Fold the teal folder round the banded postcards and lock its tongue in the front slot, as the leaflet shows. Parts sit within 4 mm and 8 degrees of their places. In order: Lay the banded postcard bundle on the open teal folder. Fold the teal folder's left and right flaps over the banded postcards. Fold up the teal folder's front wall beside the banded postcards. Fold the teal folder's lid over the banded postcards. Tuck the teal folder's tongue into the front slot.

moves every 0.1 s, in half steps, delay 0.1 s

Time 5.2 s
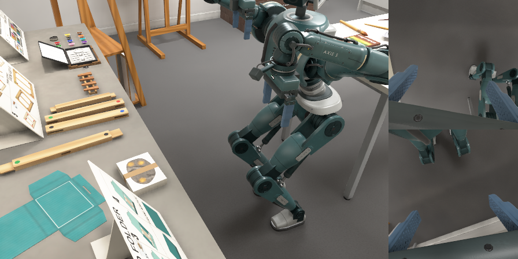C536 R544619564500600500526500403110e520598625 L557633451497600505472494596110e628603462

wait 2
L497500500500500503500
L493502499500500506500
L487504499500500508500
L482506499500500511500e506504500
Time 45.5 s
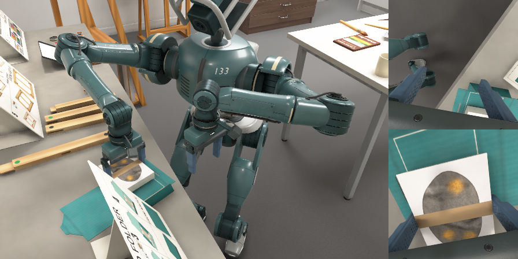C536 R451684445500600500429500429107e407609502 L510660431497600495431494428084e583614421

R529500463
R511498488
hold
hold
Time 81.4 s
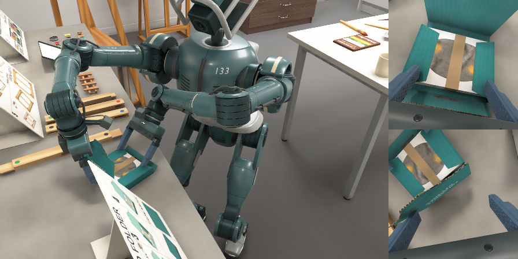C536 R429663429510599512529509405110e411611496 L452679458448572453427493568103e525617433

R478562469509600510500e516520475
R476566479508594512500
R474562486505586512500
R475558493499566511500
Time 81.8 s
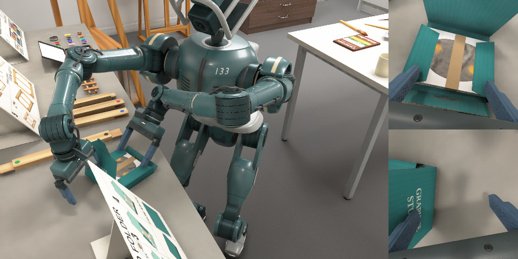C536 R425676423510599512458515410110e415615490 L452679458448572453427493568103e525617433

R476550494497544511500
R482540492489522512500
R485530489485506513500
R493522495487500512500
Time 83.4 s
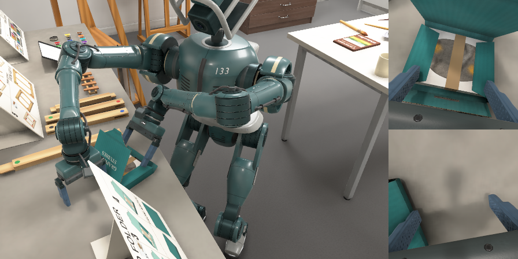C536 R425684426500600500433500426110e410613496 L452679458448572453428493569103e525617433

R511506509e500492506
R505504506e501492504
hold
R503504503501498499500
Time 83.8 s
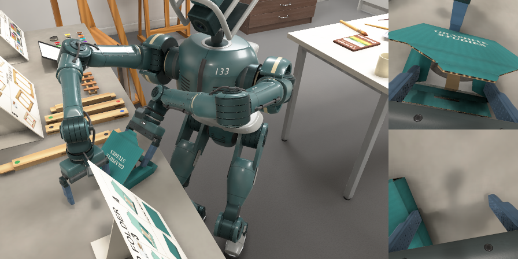C536 R426684427500600499433499426109e410612497 L452679458448572453428493569103e525617433

hold
hold
R497488497504500496500
R492468488507500493500
R491444481509498492500
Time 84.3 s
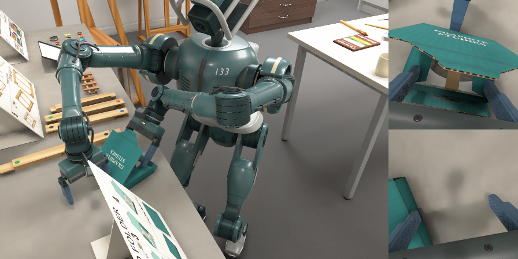C536 R426683427501600501433502426110e410612497 L452679458448572453428493569103e525617433

R495434480507498493500
R506432489507500493500
R518436502507500493500
R530450519506500495500
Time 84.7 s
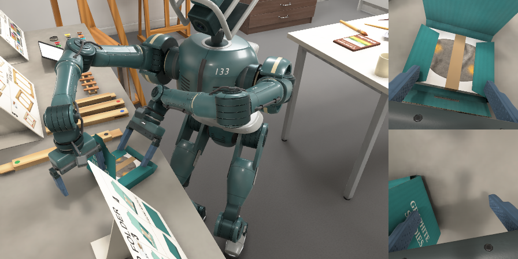C536 R426669424506600507434509426110e414610494 L452679458448572453428493569103e525617433

R538470536504500496500
R541494543e483476532
R544512544e484482530
R540526539501500499500e486492523
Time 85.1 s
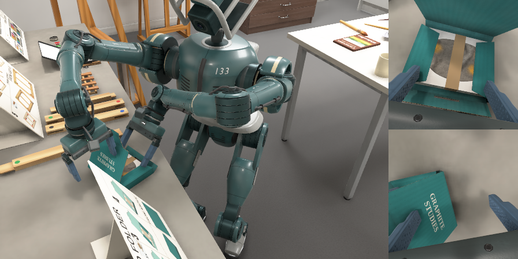C536 R435663432508599509434512426110e413605498 L452679458448572453428493569103e525617433

R536534535504500496500 L499510496
R530534527 L503498500
R524534521504500496500 L511484509
R519532518504500496500 L536476535504500496500
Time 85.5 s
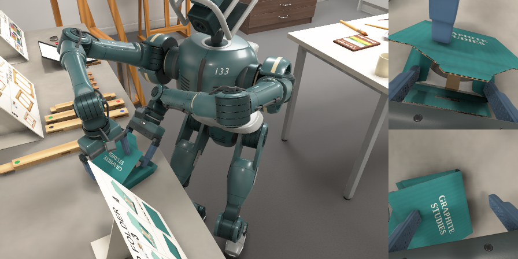C536 R442670439510599511435515426110e410604501 L453678458449572453427493568103e525617433

R516532518503500495500 L558480559510500491500
R513534518504500496500 L560496564521500479500
R509532513506500495500 L552508558530502471461
R505522506 L538514531533514474500
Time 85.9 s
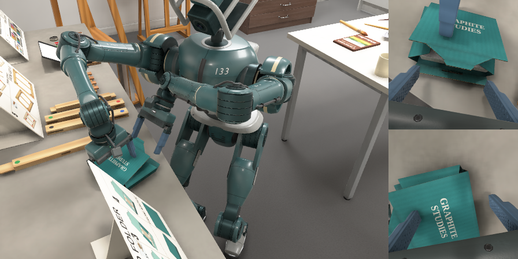C536 R446677443513598514435519427110e409607501 L463675469457582462427493568103e526614433

L525516504534526481500
L519516491532530485500
L519516491531530486500
L522514491529530487500
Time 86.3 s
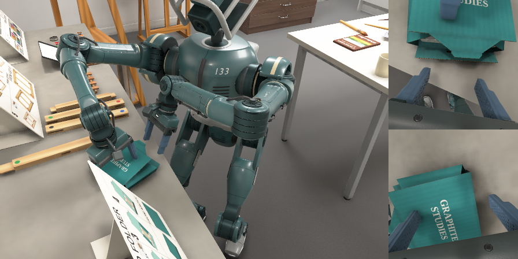C536 R446679443514598515435521427110e408609501 L469678470465593490439486578068e535620426

L523514493530532489500
L525512491530532489500
L525512491528530489500
L514506495517518492500
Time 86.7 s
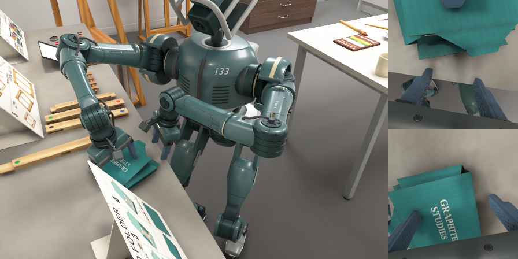C536 R446679443514598515435521427110e408609501 L473681468474595518456472585064e546629420

hold
hold
hold
R500506500507500493500 L496504496499502499500
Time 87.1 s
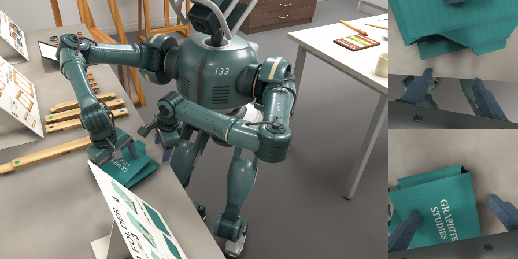C536 R446679443514598515435521427110e408609501 L474682468477594525460468586064e549632419

R499510499513498488483 L492508491496506498500
R499508499510498491500 L488506487494506500500
L487500485492504500500
R504500504503500497500 L487496485487506498500
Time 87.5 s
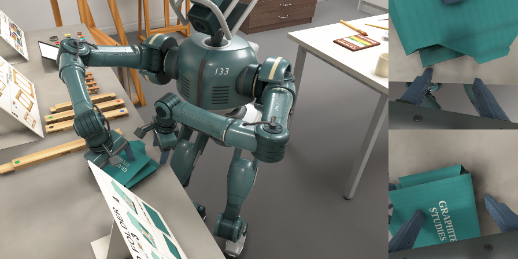C536 R446680443520595522437530428094e409612499 L472683465479595522463471588064e548632419

R505502509504500496500 L485496484485508498500
R507502507506500495500 L487498482486510499500
R505502506 L490498485490512501500
R505502503 L491500487497512503500
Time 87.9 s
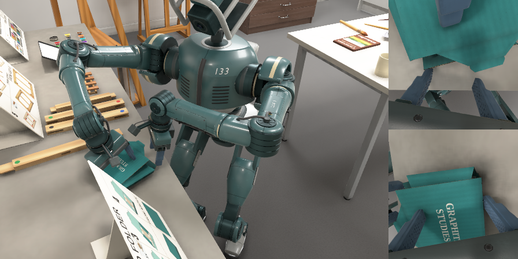C536 R447680445523594525438534429093e408613498 L470682462481597514468480593064e544629420

R504502502501500499500 L492506488504512504500
R503502503 L496510493510510505500
R504502504 L497510494508508503500
R505502506 L497506494507506502500
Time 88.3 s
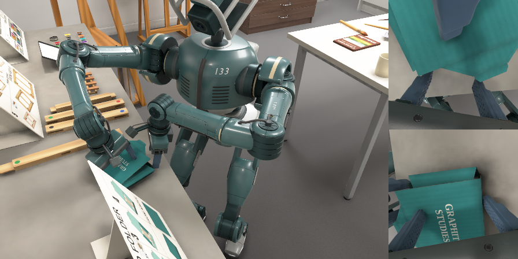C536 R447680445523594526438535429093e408613498 L469683460480596519476477594064e545631420

R504502504499500501500 L499504496503504500500
R503506503493500507500
R503508503487500512500e498480513
R503510503484500515500e501476516
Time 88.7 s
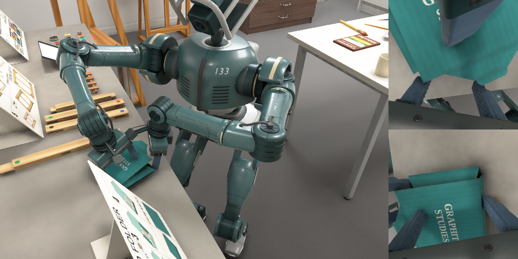C536 R448680446520596522437529428093e408612499 L468683460480596521478475594064e546633420

R501512501482500516500
R500514503485500513500 L499502499500496497500
R499512501491500508500 L496496501497490494500
R500512500496500504500 L496492504495488488500
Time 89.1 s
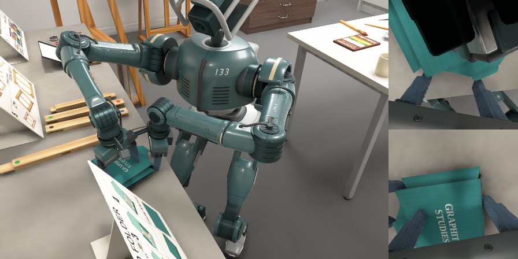C536 R448682446510599510435514426093e408608502 L469684460482596521475475594064e546633420

L497490505494488484500
R501506499 L498494504495494488500
L499498501499498496500
hold
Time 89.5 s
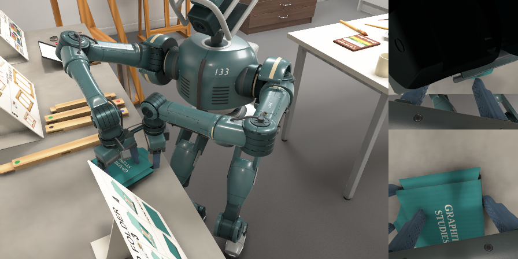C536 R448683446509599509435513425093e408607502 L468683460489598516467481592065e540630422

hold
R500500497 L499500499500512500500
R500496497499500501500 L497500497503520500500
R499496496 L496500498503514500500
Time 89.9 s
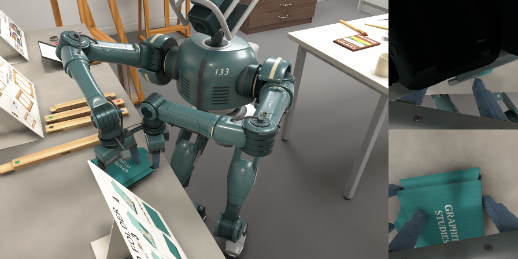C536 R448683446509599509435513425094e408608502 L468683460490598518472480594064e540630422

R499498496
R500502497 L497502500499498501500
R501506499 L497502500497496500500
L497502500497496500500
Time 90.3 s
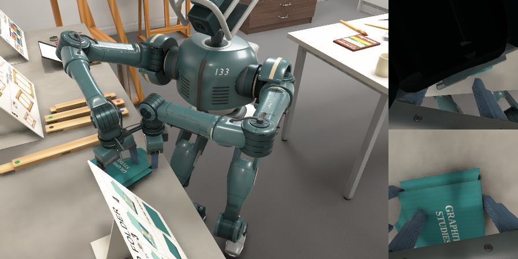C536 R447683445508599509434512425093e408607502 L468683460490598518474480594064e540631422

hold
hold
R501508501506500495500 L500500500
R501510501512500489500 L501498501
